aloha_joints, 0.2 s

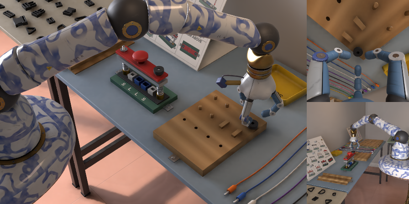R joints 31 61 1 55 -1 64 -44, 592 -320 69, 1 0 -100, 97 24 0, 38, tips 0 -27 133, 23 13 133, -23 14 133. Torso joints 534. Base. Camera -204 -871 988, 47 57 -67, 74 -67 -5
[0.546, 1.061, 0.011, 0.955, -0.011, 1.119, -0.774, 0.27, 0.000, -0.027, 0.133, 0.023, 0.013, 0.133, -0.023, 0.014, 0.133, 0.534, 0.000, 0.000, 0.000]

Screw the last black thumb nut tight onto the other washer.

[0.545, 1.088, 0.013, 0.947, -0.013, 1.101, -0.781, 0.27, 0.000, -0.027, 0.133, 0.023, 0.014, 0.133, -0.023, 0.014, 0.133, 0.534, 0.000, 0.000, 0.000]
